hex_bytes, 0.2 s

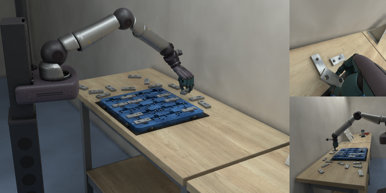R 219 749 2003, 1 100 1, 84 0 -54, 12, tips 16 28 124, 16 65 125, 7 43 70, -9 40 63, -19 34 62. Base. Camera 810, 0 37 93, 100 0 0

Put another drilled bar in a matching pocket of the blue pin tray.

5D08DE8158027E6A6EFE8800800800800800800800800800800800800800800800800800800
